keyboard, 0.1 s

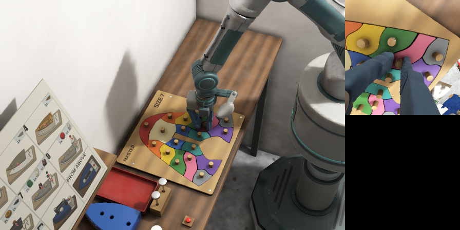R 58 1312 1005, 4 100 0, 98 -4 -20, 20. Camera 1336, -4 78 63, 100 5 0

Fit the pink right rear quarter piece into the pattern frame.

> d1 r1
